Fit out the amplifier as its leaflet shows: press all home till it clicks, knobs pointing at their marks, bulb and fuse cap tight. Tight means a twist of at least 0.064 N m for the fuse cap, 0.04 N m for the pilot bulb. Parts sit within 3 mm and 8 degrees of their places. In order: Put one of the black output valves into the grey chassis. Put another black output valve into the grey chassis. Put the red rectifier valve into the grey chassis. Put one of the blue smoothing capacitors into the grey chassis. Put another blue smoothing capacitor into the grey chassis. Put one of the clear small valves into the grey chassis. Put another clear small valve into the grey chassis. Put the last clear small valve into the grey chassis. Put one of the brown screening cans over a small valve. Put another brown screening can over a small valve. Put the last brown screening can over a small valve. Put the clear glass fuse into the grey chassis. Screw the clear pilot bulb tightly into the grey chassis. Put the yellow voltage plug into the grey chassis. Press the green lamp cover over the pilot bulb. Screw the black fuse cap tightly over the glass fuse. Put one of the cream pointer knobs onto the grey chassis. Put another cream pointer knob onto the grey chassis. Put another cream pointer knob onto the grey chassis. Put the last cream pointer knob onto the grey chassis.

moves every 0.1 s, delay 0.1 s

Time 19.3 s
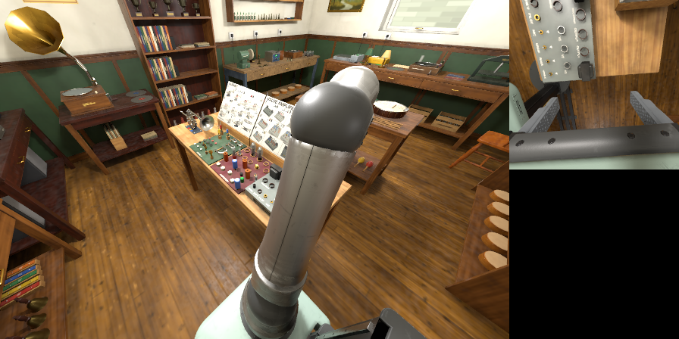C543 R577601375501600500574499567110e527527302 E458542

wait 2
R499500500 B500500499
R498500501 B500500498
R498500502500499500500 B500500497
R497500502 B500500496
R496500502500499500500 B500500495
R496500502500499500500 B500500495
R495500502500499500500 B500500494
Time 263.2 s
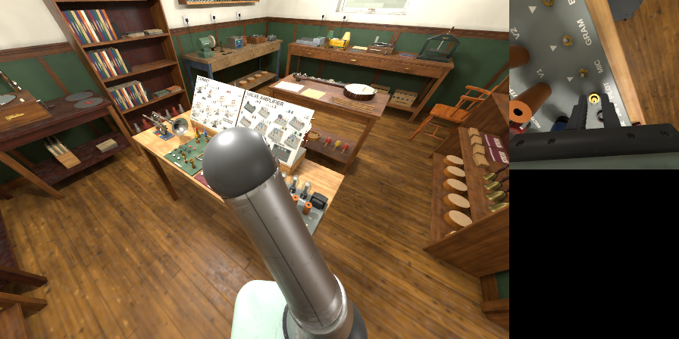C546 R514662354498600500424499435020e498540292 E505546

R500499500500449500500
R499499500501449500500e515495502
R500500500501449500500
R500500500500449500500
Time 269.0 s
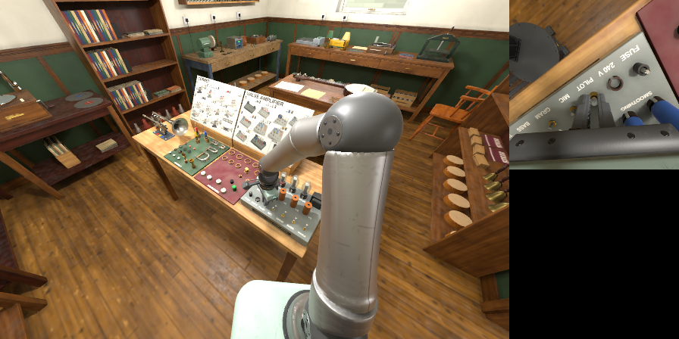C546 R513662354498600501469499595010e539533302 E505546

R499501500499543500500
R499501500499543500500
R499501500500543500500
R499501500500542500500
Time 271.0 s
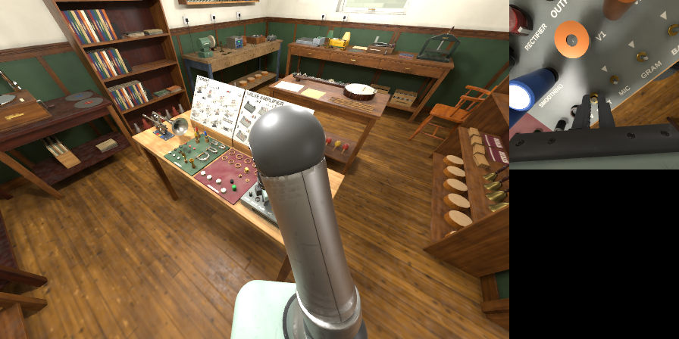C546 R514662355499600500518500402010e512535295 E505546

R500500500500524500500
R500500500500512500500
hold
R500500500500500500500
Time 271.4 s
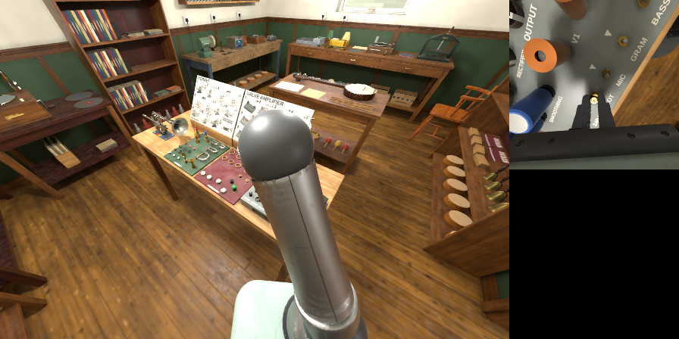C546 R514662354499600500488499401010e509536294 E505546

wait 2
R500501500
R500501500500501500500
R500501500500506500500
R501501500500512500500
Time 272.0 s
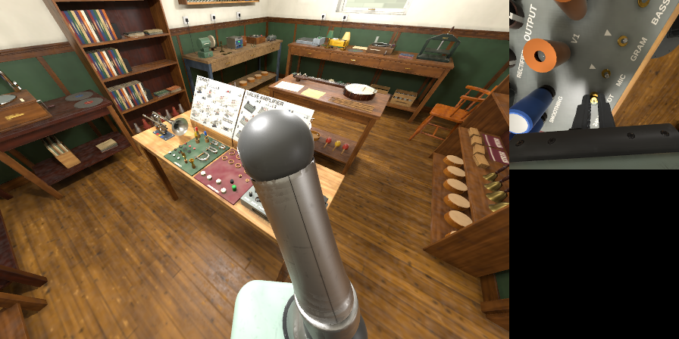C546 R514662354499600500488500401010e509536294 E505546

R501501500500519500500
R501501500500525500500
R500501500499527500500
R500501500499527500500e487505499
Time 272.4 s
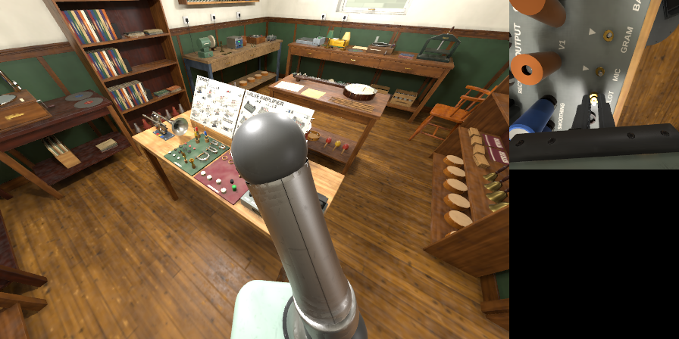C546 R514662354499600500461500408010e506537293 E505546

R500501500500527500500e487505498
R500501500500527500500e488505498
R501501500500527500500
R501501500500527500500
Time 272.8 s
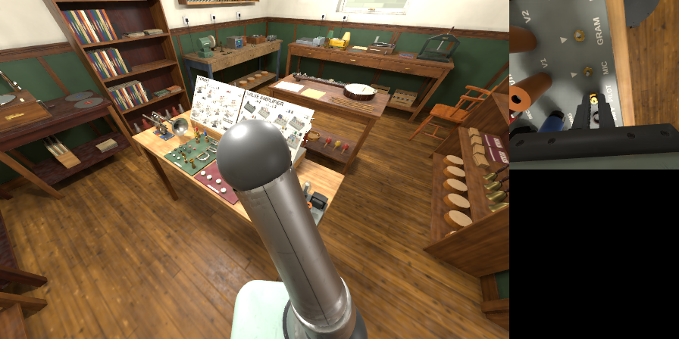C546 R514662354498600500427499432010e501539292 E505546

R500501500500527500500
R500501501500528500500
R500501501499528500500
R500500500499527500500
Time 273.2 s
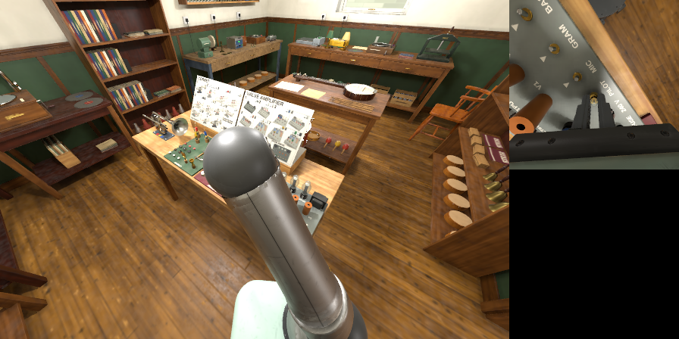C546 R514662354498600501405498468011e497541291 E505546

R500500500500527500500
R501500500500526500500
R500501500500521500500
R500501500500515500500
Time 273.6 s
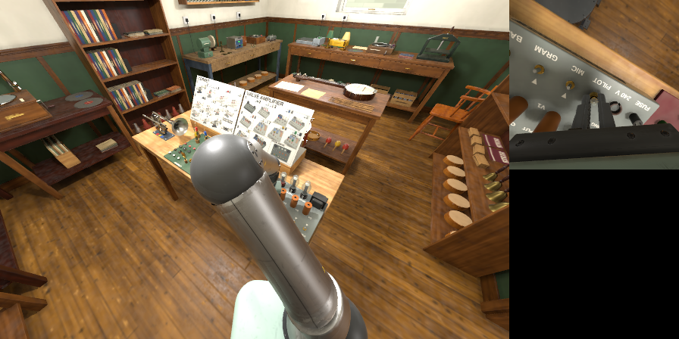C546 R514662354498600500400498508011e492543291 E505546

R500501500500508500500
hold
hold
hold
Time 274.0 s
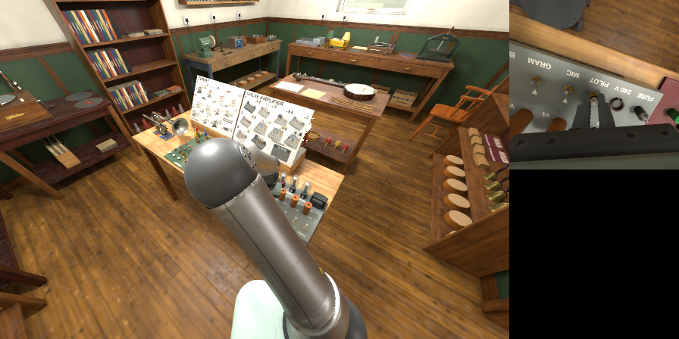C546 R514662354498600501403498523010e490544290 E505546

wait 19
R500500500500500500507
hold
R500499500500498500500
R500499500500490500500
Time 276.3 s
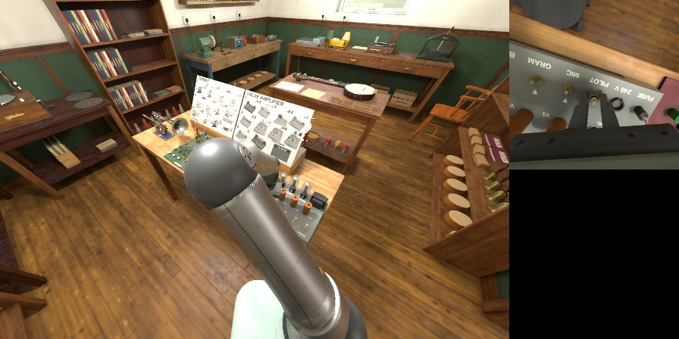C546 R514662354498600501403498523017e490544290 E505546

R500499500500480500500
R500500500500468499500
R500500500500459499500
R500500500501456500500
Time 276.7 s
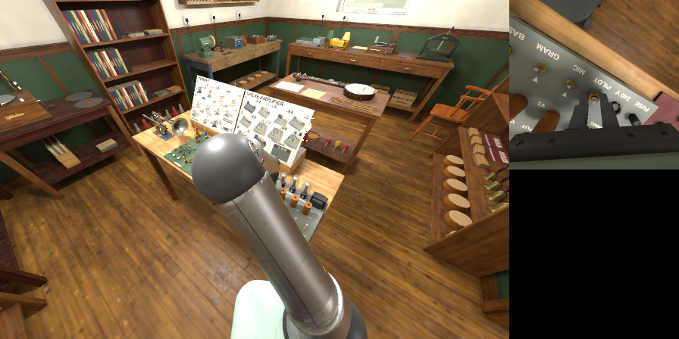C546 R514662354498600500400498493017e494542291 E505546

R501500500501455501500
R500500500500455500500
R500500500500457500500
R499500500500464500500
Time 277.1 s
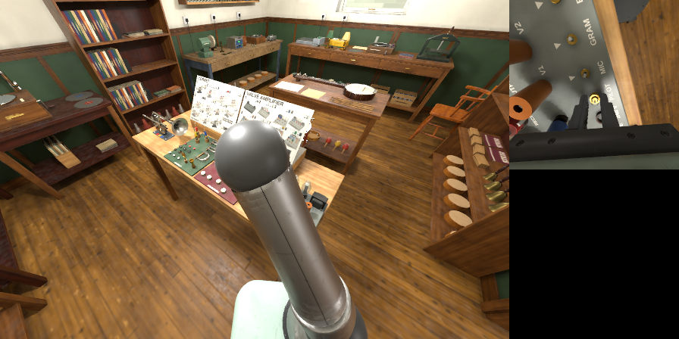C546 R514662354498600500428499431017e502538292 E505546

R500500500501475500500
R500500500501487500500
R500500500500496500500
hold
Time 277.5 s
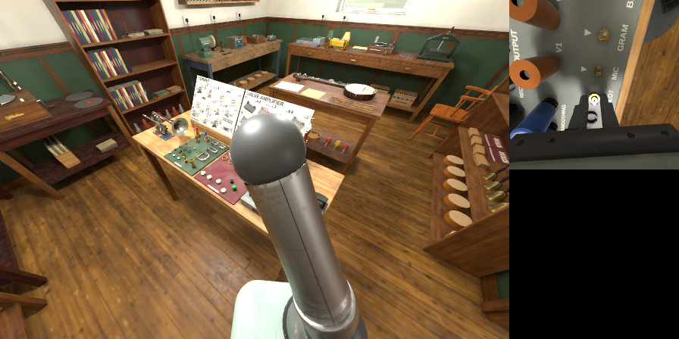C546 R514662354498600500460500408017e506536293 E505546

hold
R500500500500500500495
hold
R500500500500500500496
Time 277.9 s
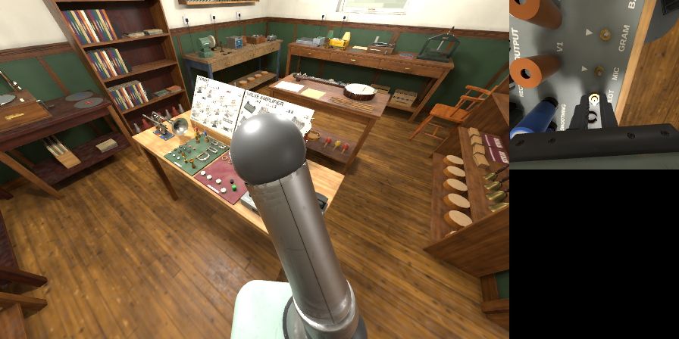C546 R514662355498600500461499408013e506537293 E505546

hold
hold
R500500500500500500497
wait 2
R500500500499504500500
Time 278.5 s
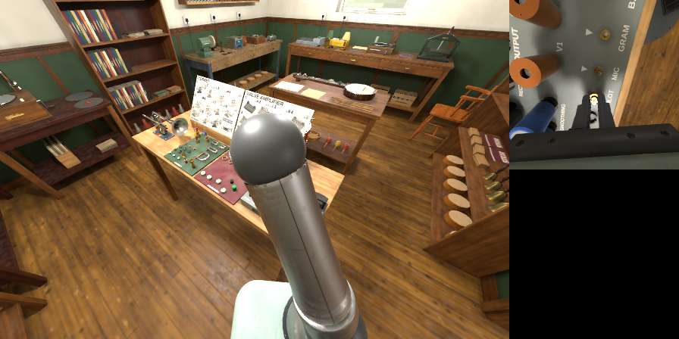C546 R514662354499600500461500408010e506537293 E505546

R500501500499508500500
R500501500500512500500
R500501501500515500500
R500501501500516500500
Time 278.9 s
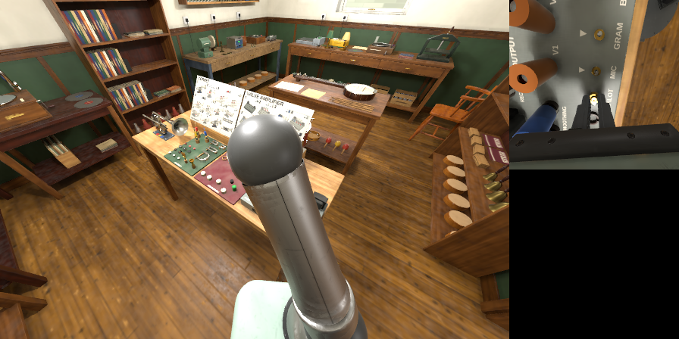C546 R514662354498600500451499413010e505537293 E505546

R500501501500516500500e491504498
R500501501500516500500e491504498
R500501500500517500500e492503499
R501501500500517500500
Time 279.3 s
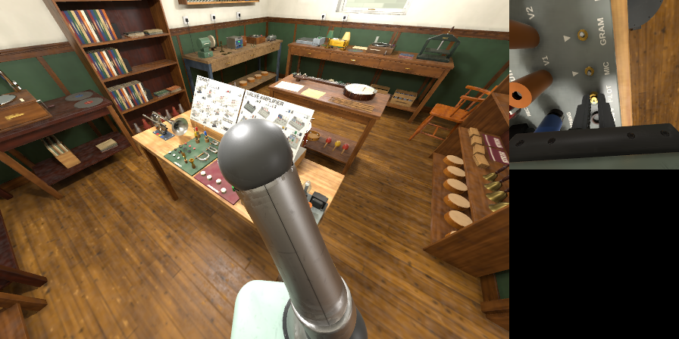C546 R514662354498600500432499427010e502538293 E505546

R500501500500516500500
R500501500500516500500
R500501500500517500500
R500500500500517500500
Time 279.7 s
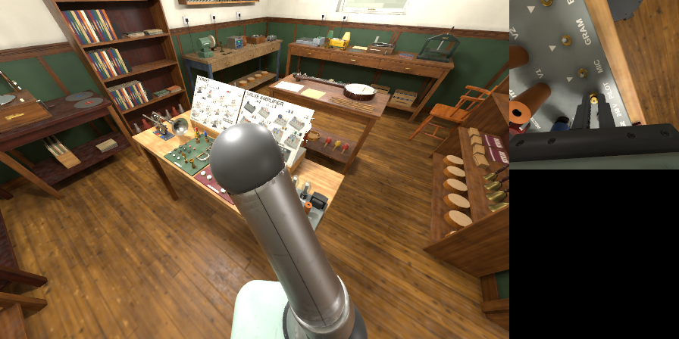C546 R514662354498600500416498446010e499539292 E505546

R500500500500516500500
R500500500500513500500
R500501500500509500500
R500501500500505500500
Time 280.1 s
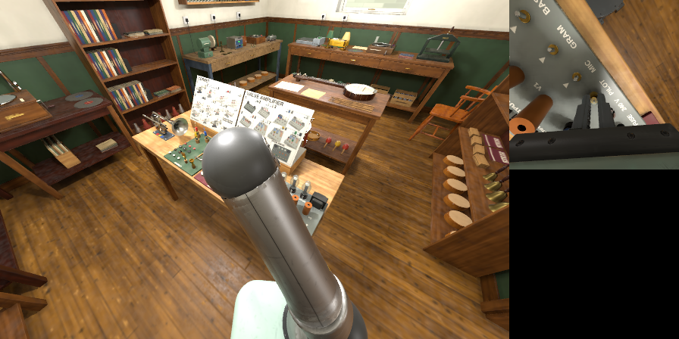C546 R514662354498600501406498467010e497541291 E505546

hold
hold
R500501500500500500520
hold
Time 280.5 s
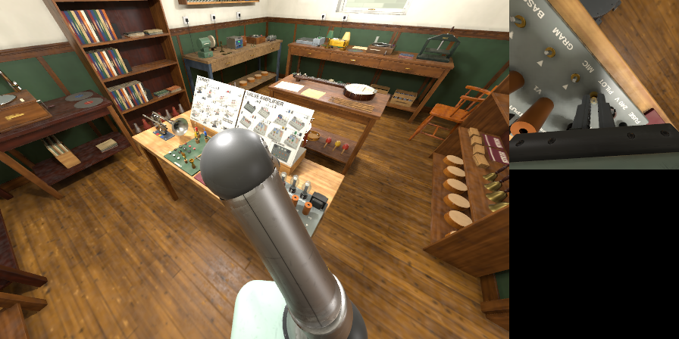C546 R514662354498600501404498471010e496541291 E505546

hold
hold
R500498500
R500495500
R499491501
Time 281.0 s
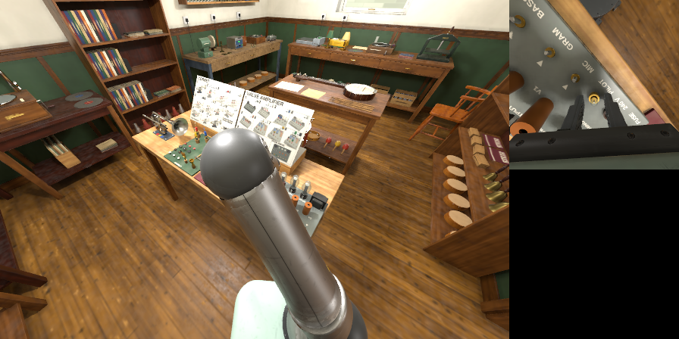C546 R514662354498600501404498471030e496541291 E505546

R498487502
R494483506500499500500
R488481512500497500500
R482484519499496499500
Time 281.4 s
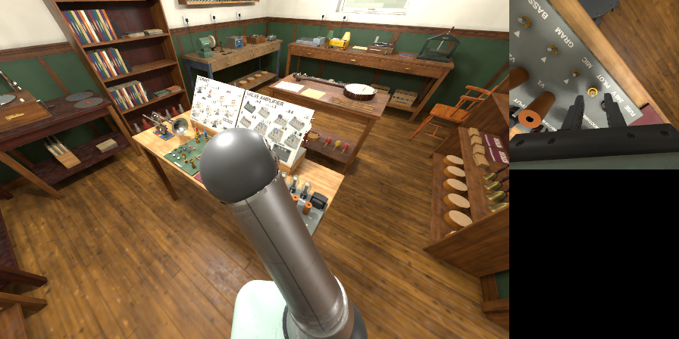C546 R512657356498600501404498470030e497539288 E505546

R477487525499495499500
R474491530500495500500
R474495532500495500500
R475499534500495500500
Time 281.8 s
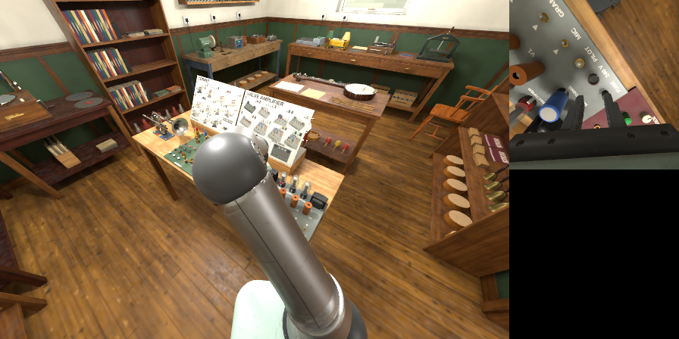C546 R503651366499600500407499464030e493543291 E505546

R478502535500494500500
R484504537501494500500
R490507539501495500500
R495509540500496501500
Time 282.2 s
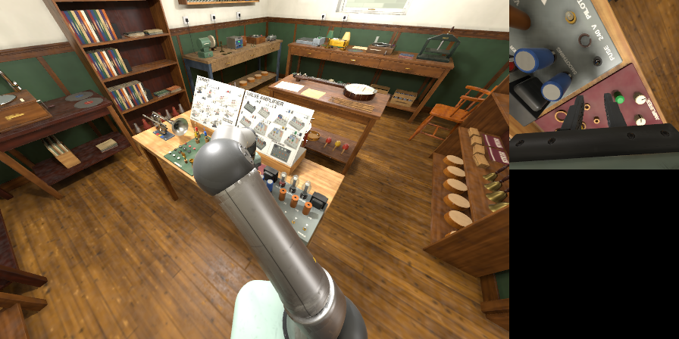C546 R493651382500600500410499456030e489552301 E505546

R498510540500496501500
R499511540501496500500
R499514540501496500500
R499518537501496500500
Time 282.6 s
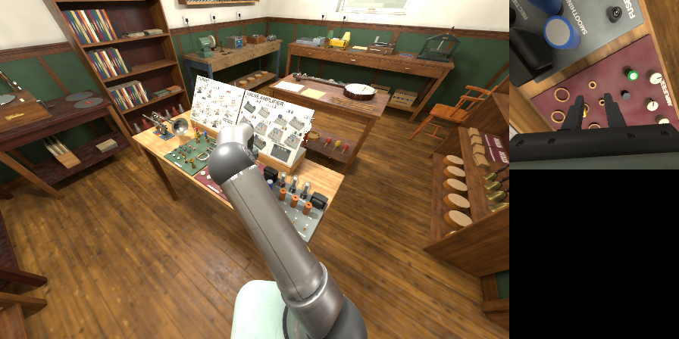C546 R491655399500600500413499450030e490565315 E505546

R499521532501497500500
R499523525500498500500
R499525517
R500522510
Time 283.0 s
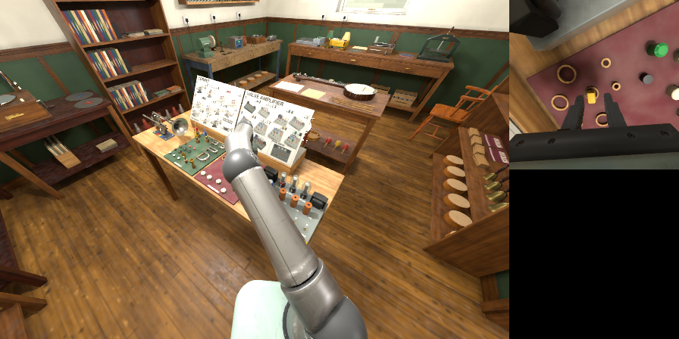C546 R491664414500600499416500446030e494579327 E505546

R500517504
R500513501
R500508499
R500504499
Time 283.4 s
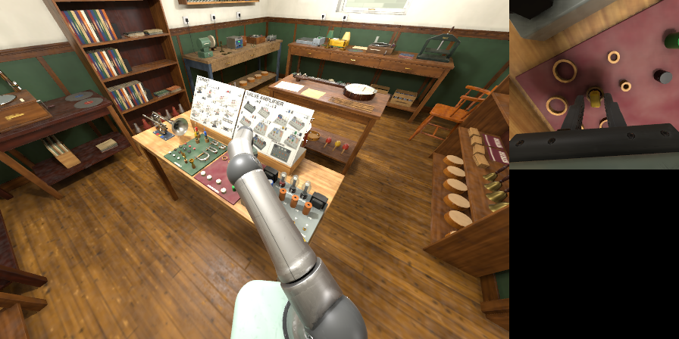C546 R491672416500600500416500446030e495586331 E505546

hold
R500501500
hold
hold
R499500500500500500492
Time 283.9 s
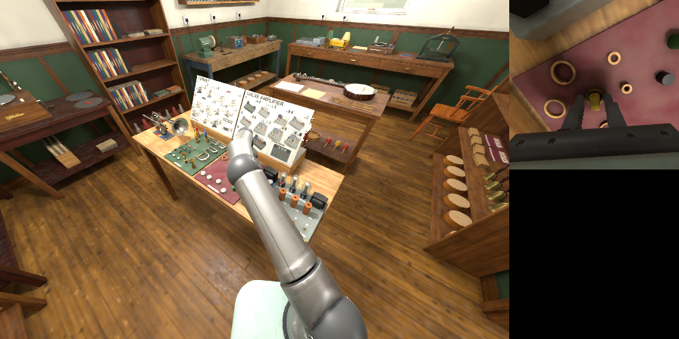C546 R491674416500600500416500446030e495586331 E505546

R498500500
R499500500500500500492
hold
R500500500501500500493
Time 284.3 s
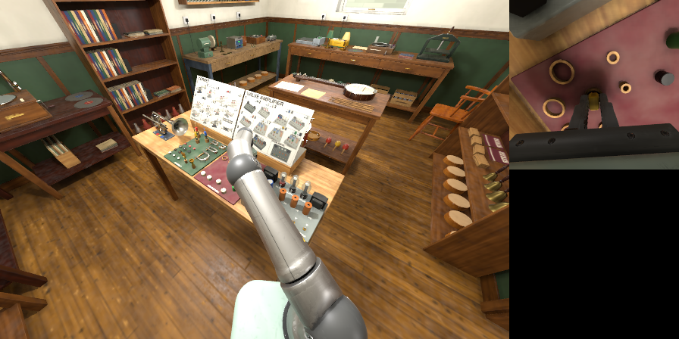C546 R491674416500600500416500446017e495586330 E505546

hold
hold
hold
R500500500499500500494
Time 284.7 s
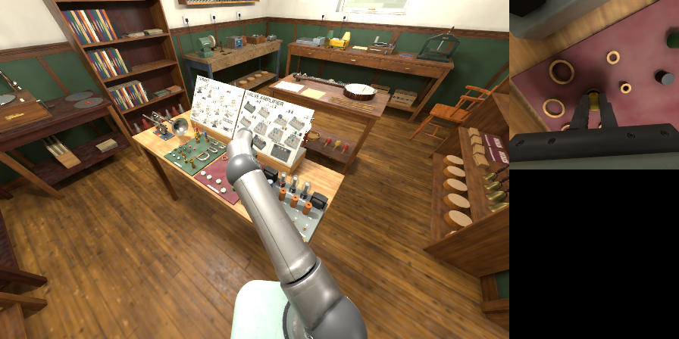C546 R490674416500600501416500446015e494586330 E505546

hold
hold
hold
R500498500
R500495500500499500500
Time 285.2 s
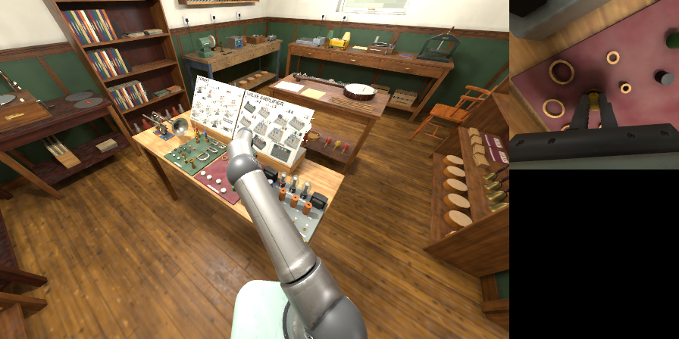C546 R490674416500600500416500446015e495586331 E505546

R499490499500497500500e497495496
R499487497500495500500e497492495
R499484495500491500500e499487493
R500483493500488500500e500485492
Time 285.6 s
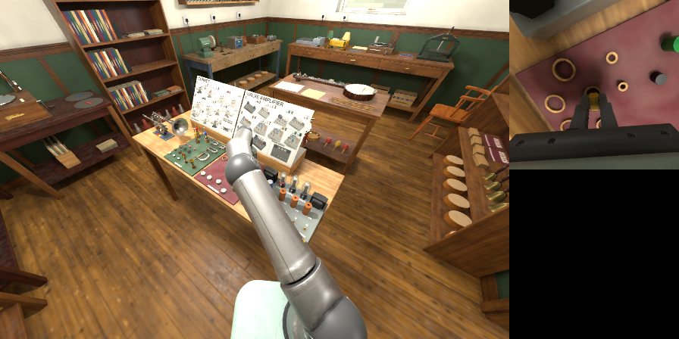C546 R490670415500600500418500442015e494584329 E505546

R500483492500485500500e500483492
R500485491500483500500e500483492
R501487489500482500500
R500490488500482500500
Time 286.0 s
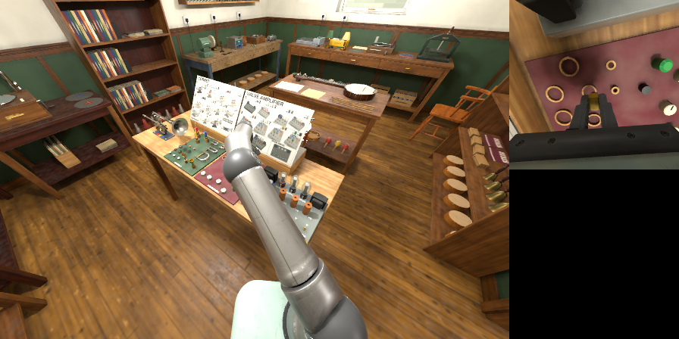C546 R490663412500600500433500426015e494576326 E505546

R500492488500483499500
R501494488499483499500
R500495488499482500500
R501496488500482500500
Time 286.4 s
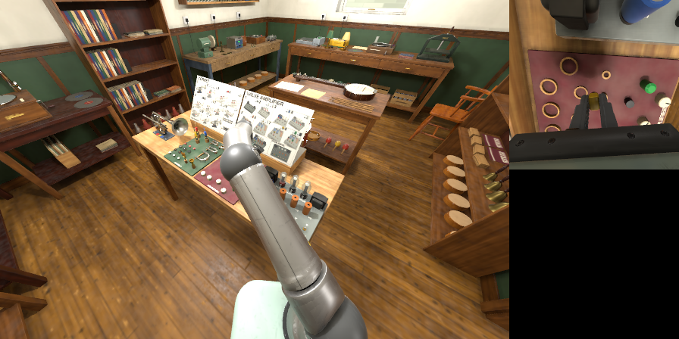C546 R491659407500600500456500410015e494569321 E505546

R501496487500483500500
R500496487500483500500
R501495488500482500500
R500495489500482500500
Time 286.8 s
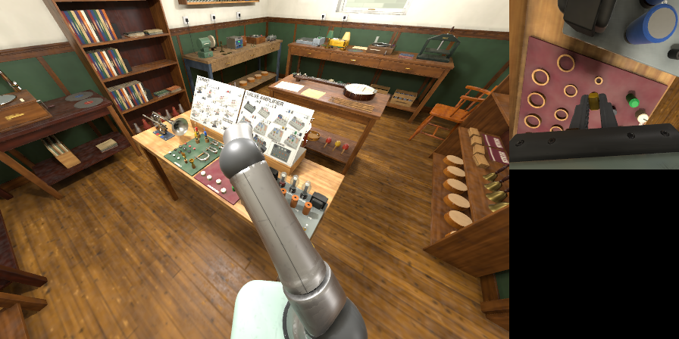C546 R491657401500600500482500402015e495563317 E505546

R500495489499483500500
R500495488499483500500
R501496487500482500500
R500495487500482500500
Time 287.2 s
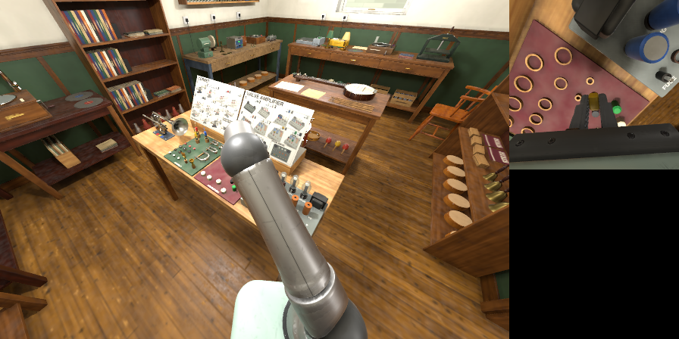C546 R491655396500600500509500400015e497557314 E505546

R500495487500482500500
R501496488500483500500
R501495488500483500500
R500495488500482500500
